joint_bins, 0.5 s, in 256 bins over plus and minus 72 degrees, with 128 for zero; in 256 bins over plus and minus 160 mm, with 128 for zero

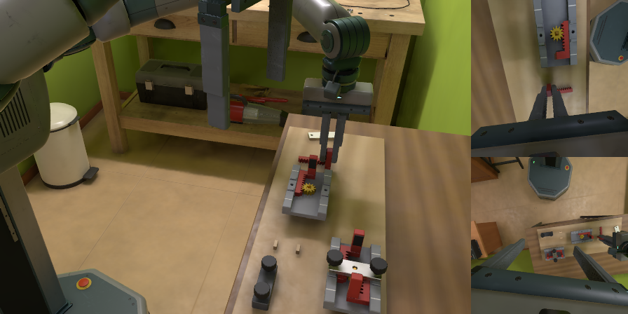R joints 112 -3 -71 62 102 -115 71, 596 88 351, 0 0 -100, 0 100 0, 128. L joints 108 59 -114 98 98 -81 145, 602 424 50, 1 0 -100, -94 -33 -1, 13. Torso joints 631. Base. Camera 836 -337 608, -42 69 -59, 85 52 -1

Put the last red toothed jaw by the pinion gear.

129 128 128 127 128 128 128 255 133 127 126 127 132 125 124 0 125 128 128 128
